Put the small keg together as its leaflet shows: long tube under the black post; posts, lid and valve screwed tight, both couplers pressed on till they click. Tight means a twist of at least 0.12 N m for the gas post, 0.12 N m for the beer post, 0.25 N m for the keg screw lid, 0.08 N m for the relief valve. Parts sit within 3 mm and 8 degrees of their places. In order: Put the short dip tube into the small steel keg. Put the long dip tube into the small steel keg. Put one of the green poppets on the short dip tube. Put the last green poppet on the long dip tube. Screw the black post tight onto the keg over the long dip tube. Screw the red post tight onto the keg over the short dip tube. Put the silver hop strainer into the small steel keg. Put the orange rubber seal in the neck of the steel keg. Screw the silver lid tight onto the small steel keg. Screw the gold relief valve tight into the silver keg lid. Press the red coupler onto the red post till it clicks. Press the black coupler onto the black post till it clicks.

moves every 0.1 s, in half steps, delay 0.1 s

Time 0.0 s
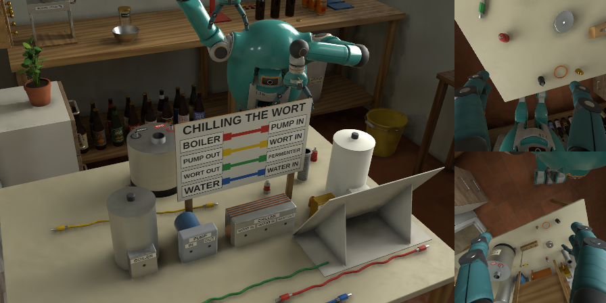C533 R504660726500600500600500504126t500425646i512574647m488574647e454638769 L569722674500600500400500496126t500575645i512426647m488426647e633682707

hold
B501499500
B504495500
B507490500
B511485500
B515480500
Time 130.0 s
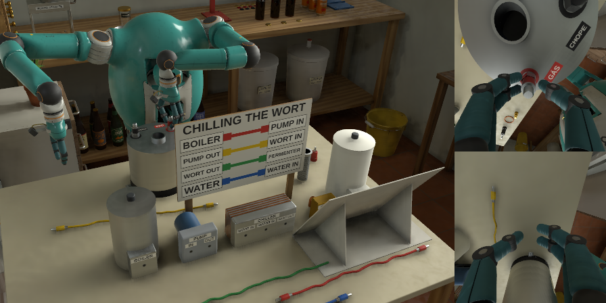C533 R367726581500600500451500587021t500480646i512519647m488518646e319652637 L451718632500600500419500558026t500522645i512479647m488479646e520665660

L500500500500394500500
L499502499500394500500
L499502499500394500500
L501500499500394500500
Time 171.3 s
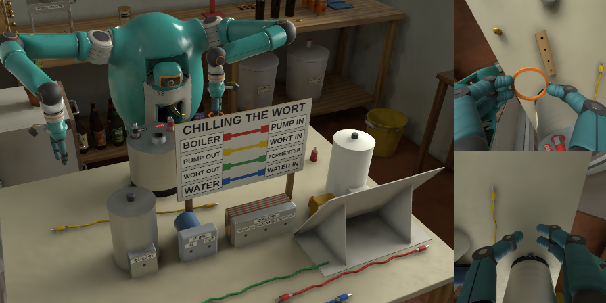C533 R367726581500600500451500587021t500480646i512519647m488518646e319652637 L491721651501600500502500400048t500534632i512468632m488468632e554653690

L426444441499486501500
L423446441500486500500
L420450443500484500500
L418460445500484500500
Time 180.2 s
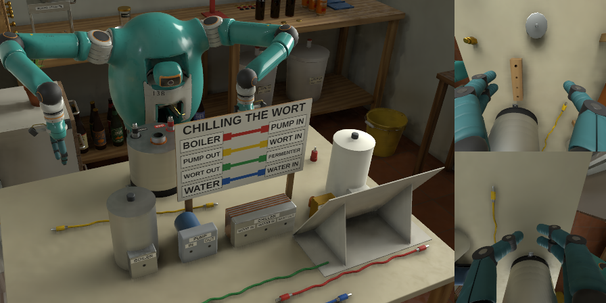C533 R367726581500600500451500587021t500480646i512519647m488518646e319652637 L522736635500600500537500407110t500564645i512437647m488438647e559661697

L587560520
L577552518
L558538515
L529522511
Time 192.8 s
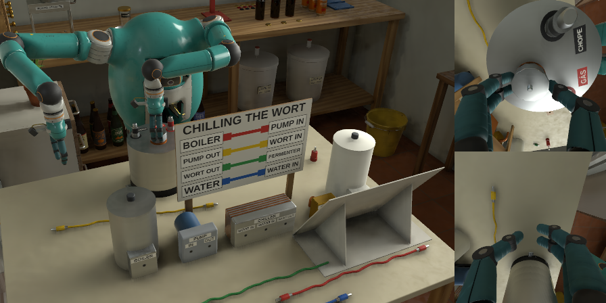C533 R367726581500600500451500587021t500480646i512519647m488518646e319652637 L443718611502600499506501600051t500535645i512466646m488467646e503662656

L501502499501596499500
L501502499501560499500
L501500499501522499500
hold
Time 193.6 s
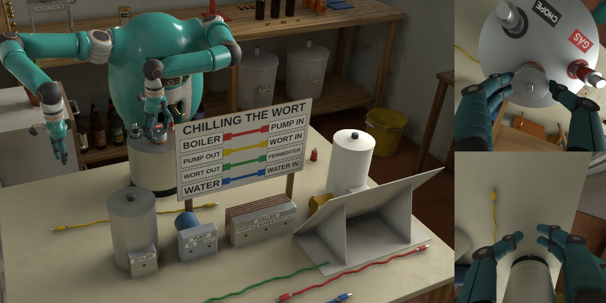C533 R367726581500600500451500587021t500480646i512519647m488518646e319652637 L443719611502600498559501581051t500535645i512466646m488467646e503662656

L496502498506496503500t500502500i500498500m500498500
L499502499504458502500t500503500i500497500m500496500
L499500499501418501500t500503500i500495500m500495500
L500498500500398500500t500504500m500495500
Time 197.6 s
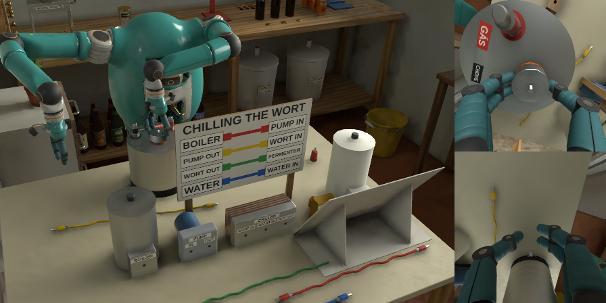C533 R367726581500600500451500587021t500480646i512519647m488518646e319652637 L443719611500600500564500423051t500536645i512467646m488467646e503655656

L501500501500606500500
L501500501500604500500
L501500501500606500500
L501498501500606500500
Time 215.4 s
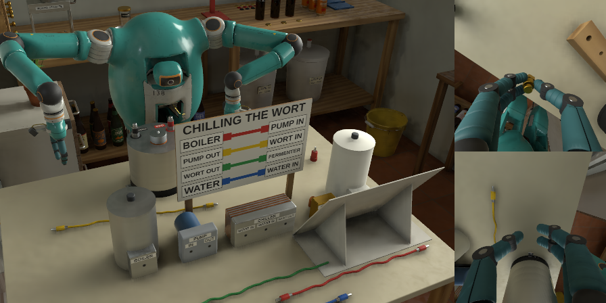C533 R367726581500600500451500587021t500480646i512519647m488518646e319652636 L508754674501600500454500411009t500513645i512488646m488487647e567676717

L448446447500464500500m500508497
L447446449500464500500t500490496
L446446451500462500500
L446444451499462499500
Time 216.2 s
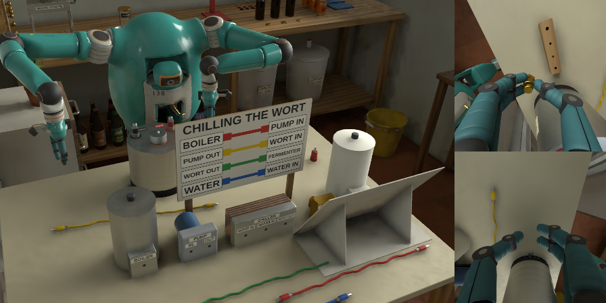C533 R367726581500600500451500587021t500480646i512519647m488518646e319652636 L486730652501600500508500400009t500513645i512488646m488487647e553671687

L448448453500462500500
L448450453500462500500
L449446454500462500500
L449442454500464500500
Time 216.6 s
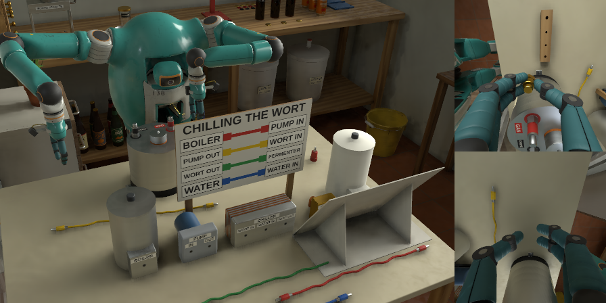C533 R367726581500600500451500587021t500480646i512519647m488518646e319652636 L475719642502600501536500407009t500513645i512488646m488487647e543665675

L451442456499464499500
L449446454499462499500
L452452454500464500500
L456462456500466500500
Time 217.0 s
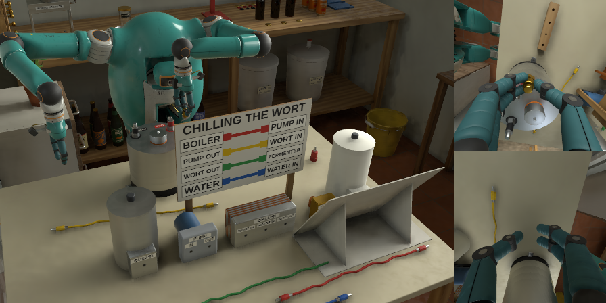C533 R367726581500600500451500587021t500480646i512519647m488518646e319652637 L464707632502600502560500420009t500513645i512488646m488487647e530657667

L459472459499468499500
L451484450499466499500
L440494441499466501500
L440506444499466501500m500509497
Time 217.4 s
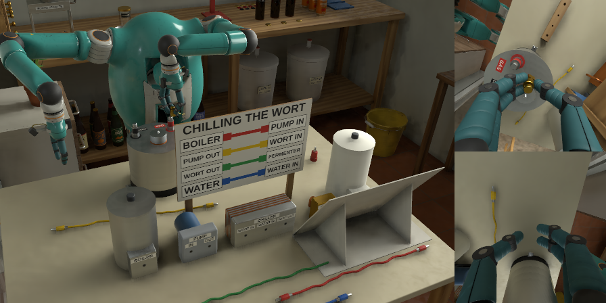C533 R367726582500600500451500587021t500480646i512519647m488518646e319652636 L454701621502600502579500438009t500513645i512488646m488487647e517652661

L448518453500466500500t500489495i500508497m500510496
L463530466499474499500
L478538479497484500500
L489530488
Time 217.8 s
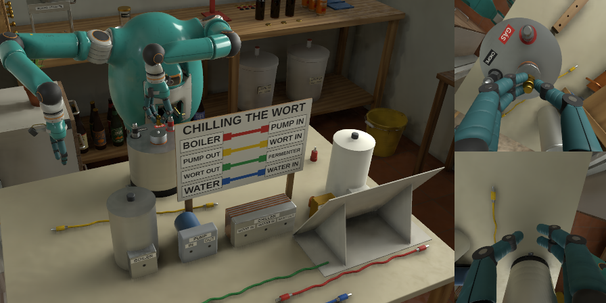C533 R367726581500600500451500587021t500480646i512519647m488518646e319652636 L445706612502600503590499456008t500513645i512488646m488487647e503653657

L496514496
L500502500500500500500
hold
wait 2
L501502499500500503500
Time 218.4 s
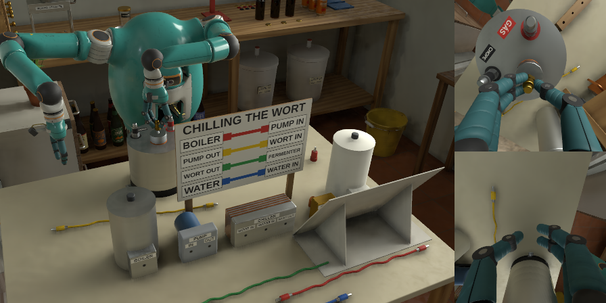C533 R367726581500600500451500587021t500480646i512519647m488518646e319652637 L444709611502600502591499458008t500513645i512488646m488487647e501655656

L500506500500500508500
L500508500500500508500
L500508500
L499506499
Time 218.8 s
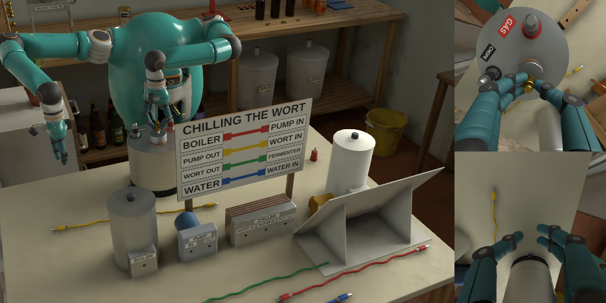C533 R367726581500600500451500587021t500480646i512519647m488518646e319652637 L444710611498600502591503458008t500513645i512488646m488487647e503657656

L500506500
L501506499
L501506499
L501504499
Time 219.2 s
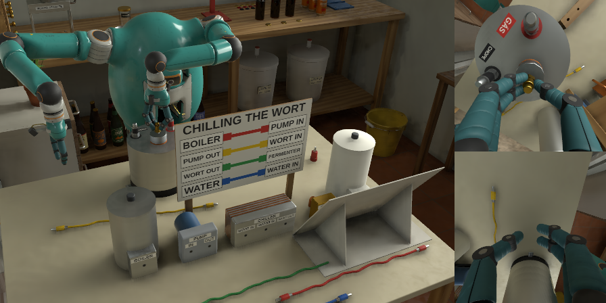C533 R367726581500600500451500587021t500480646i512519647m488518646e319652637 L444711611497600502591503458008t500513645i512488646m488487647e504658656

hold
L501502499
L499504499
L499506499
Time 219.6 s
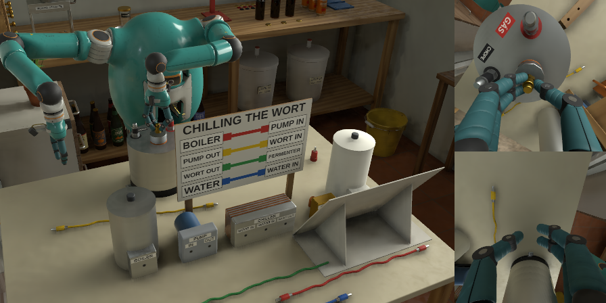C533 R367726582500600500451500587021t500480646i512519647m488518646e319652637 L444712611497600502591503458008t500513645i512488646m488487647e504658656

L499506499
L499500499
hold
hold
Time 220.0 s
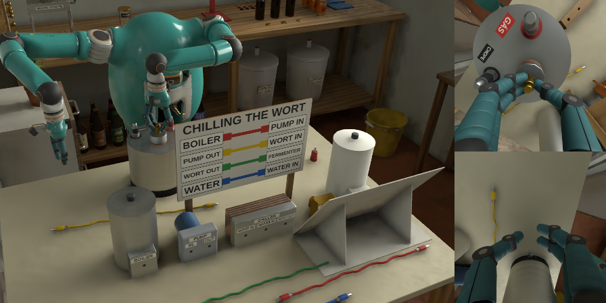C533 R367726582500600500451500587021t500480646i512519647m488518646e319652636 L444712611497600502591503458008t500513645i512488646m488487646e504658656

hold
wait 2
L499500499500510500500
L499500499499528499500t500488495i500510496m500511496
L497500497499560499500t500487495
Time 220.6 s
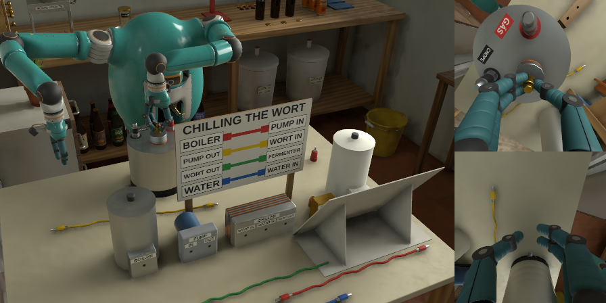C533 R367726582500600500451500587021t500480646i512519647m488518646e319652637 L444712611498600502588503453008t500513645i512488646m488487646e504658656

L497500497500590500500
L497500497500604500500t500487494
L496502498500608500500
L496502498500608500500
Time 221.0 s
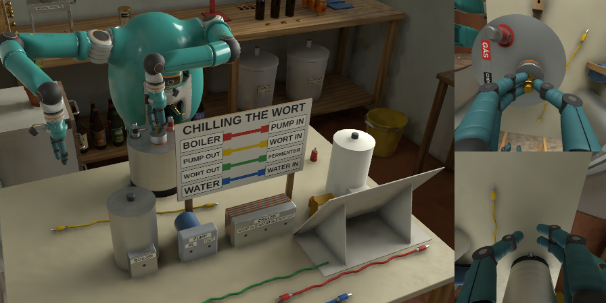C533 R367726581500600500451500587021t500480646i512519647m488518646e319652637 L444712611500600503541503409008t500513645i512488646m488487646e502659656

L496500498500608500500
L494500500499608501500
L496500501499608501500
L496500501500608500500
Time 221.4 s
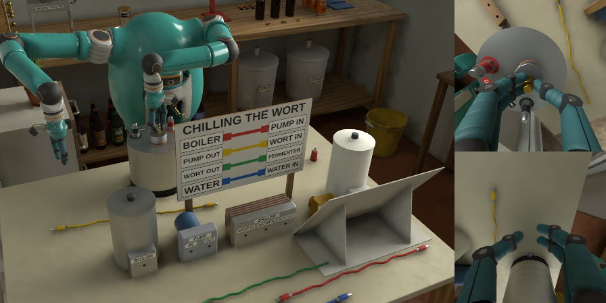C533 R367726581500600500451500587021t500480646i512519647m488518646e319652637 L443712611501600502464502407008t500513645i512488646m488487647e501659656

L496500501500608500500
L496500501500606500500
L497500503499606501500
L499502501499608501500
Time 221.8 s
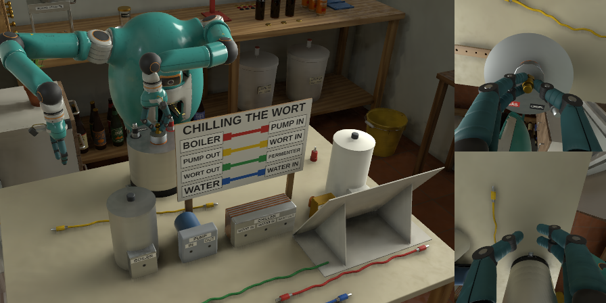C533 R367726581500600500451500587021t500480646i512519647m488518646e319652637 L443712611503600501408503460008t500512645i512488646m488487647e500660655

L499502501500608500500
L500500503500608500500
L500500503500608500500
L501500501501608501500
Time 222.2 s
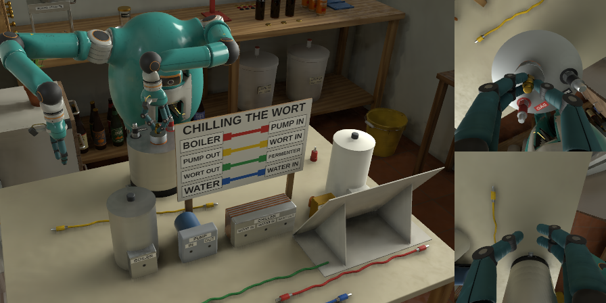C533 R367726581500600500451500587021t500480646i512519647m488518646e319652637 L442712612502600498408503538008t500512645i512488646m488487647e501660656

L501500501501608501500
L501500501500606500500
L503502500500608500500
L503502500500608500500
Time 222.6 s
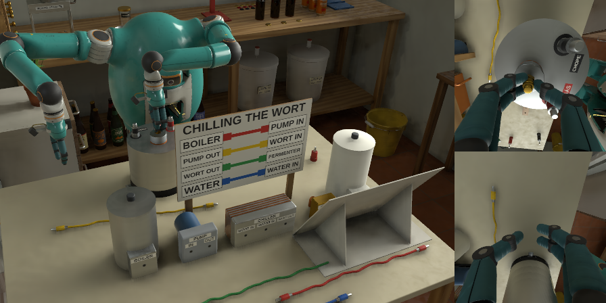C533 R367726581500600500451500587021t500480646i512519647m488518646e319652637 L443712612501600497463503593008t500513645i512488646m488487647e503661656

L501502499500606500500
L501502499501606501500
L501502499501600501500
L501502499500564500500
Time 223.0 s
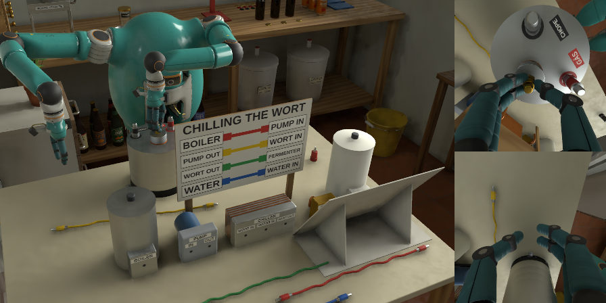C533 R367726582500600500451500587021t500480646i512519647m488518646e319652637 L443712612498600498539503592008t500513645i512488646m488488646e505662656

L500500500500524500500
hold
hold
L500502500500502500500t500493498i500505498m500506498
Lt500499500i500501500m500501500
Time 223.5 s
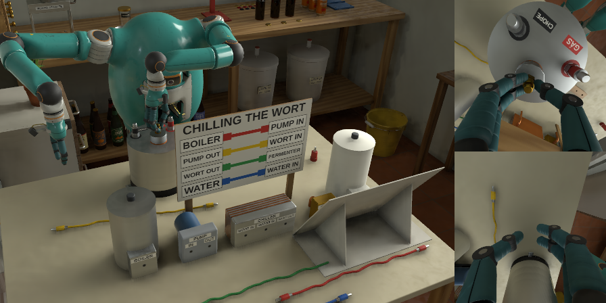C533 R367726581500600500451500587021t500480646i512519647m488518646e319652637 L443712612498600498556503583008t500513645i512488646m488488646e505662656

L499502499503502497500t500502500i500498500m500498500
L499502499504496496500t500503500i500497500m500497500
L497502500503458497500t500504500i500496500m500496500
L497500500501418499500t500505500i500494500m500494500
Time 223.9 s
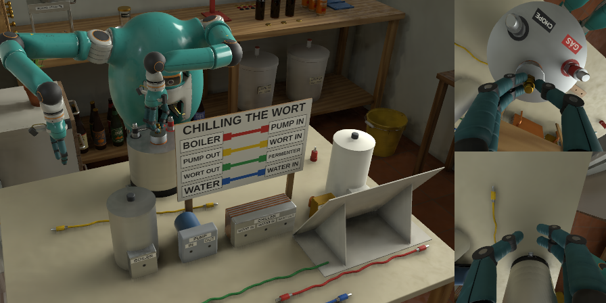C533 R367726581500600500451500587021t500480646i512519647m488518646e319652637 L443712612499600500556501583012t500516646i512487646m488486647e504662656

L497498500501398499500t500505500i500495500
L499500501500396500500t500503500m500497500e497504500
L500500500500396500500t500501500
L499500499500394500500
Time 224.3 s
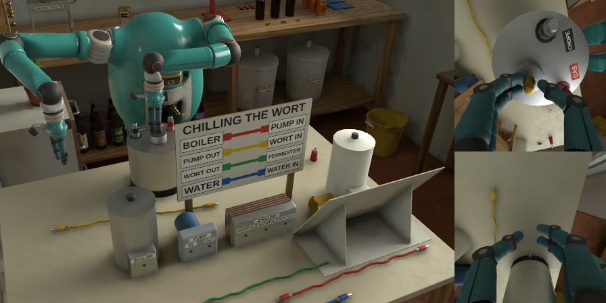C533 R367726581500600500451500587021t500480646i512519647m488518646e319652637 L443712612500600500492500600023t500521646i512481646m488481647e503661656

L499502499500394500500
L499502499500394500500
L499500499500396500500
L500500497500394500500
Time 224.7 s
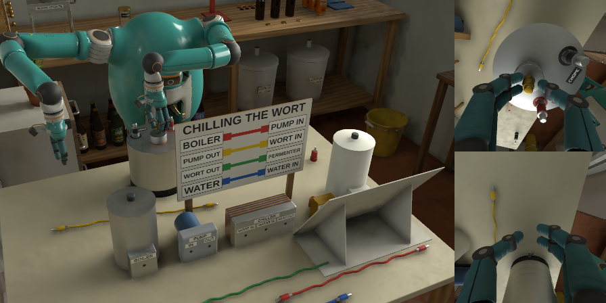C533 R367726581500600500451500587021t500480646i512519647m488518646e319652637 L443713612500600500424500565023t500521646i512481646m488480647e503661656

L500500497500394500500
L500500497500396500500
L499500499500396500500
L499498499500394500500
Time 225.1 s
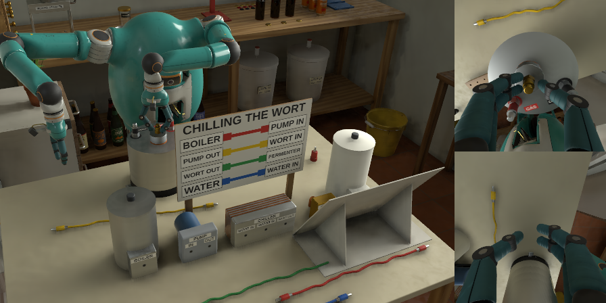C533 R367726581500600500451500587021t500480646i512519647m488518646e319652637 L443713611500600500400500493023t500521646i512481646m488480647e502660656

L501498499500394500500
L501500499500394500500
L501502499500394500500
L503500497500396500500
